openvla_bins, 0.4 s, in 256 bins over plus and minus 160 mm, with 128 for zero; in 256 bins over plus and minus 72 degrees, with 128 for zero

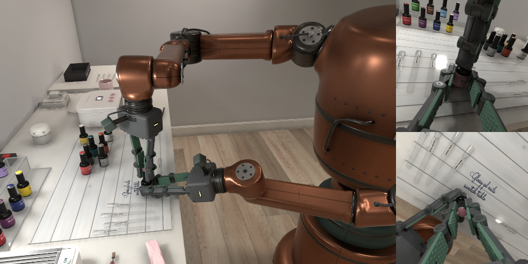R -138 103 780, 0 87 49, -84 -27 47, 16. L -129 146 801, -95 12 30, 21 -46 86, 28. Camera 532, 0 -88 -48

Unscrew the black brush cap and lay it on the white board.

129 126 127 129 128 128 0 128 128 128 128 128 128 0
